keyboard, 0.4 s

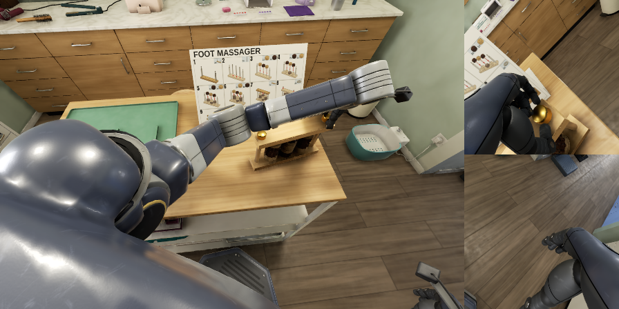R 409 558 -50, -19 98 -8, 91 21 35, 96, tips 15 -12 123, 21 106 124, 4 106 125, -13 107 122, -28 104 102. L 298 430 430, 1 100 0, -11 0 -99, 20, tips 17 -22 107, 17 -72 108, 6 -44 74, -10 -40 66, -22 -39 59. Base. Head 33 56. Camera 1446, 0 83 56, 100 0 0

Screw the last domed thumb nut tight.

L> d1 s1 q17
